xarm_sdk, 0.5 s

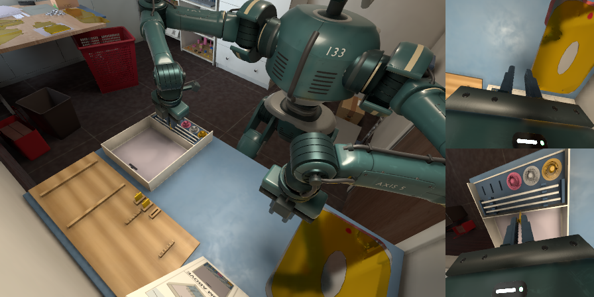R 368 -290 881, -16 -23 -96, 0 97 -23, 8. L 454 146 929, -9 1 -100, -1 100 1, 22. Base. Camera 728 145 1371, -57 -36 -74, -60 80 8
right.set_servo_cartesian([368.0, -290.4, 881.3, -166.5, -8.7, 177.8])
right.set_gripper_position(65)
left.set_servo_cartesian([453.8, 146.2, 928.9, 179.5, -5.1, -179.6])
left.set_gripper_position(173)
base.move(0.0, 0.0, 0.0)

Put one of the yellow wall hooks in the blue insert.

right.set_servo_cartesian([293.2, -341.0, 859.6, -161.7, -11.7, 176.6])
right.set_gripper_position(1)
left.set_servo_cartesian([453.7, 146.1, 929.0, 179.5, -5.1, -179.6])
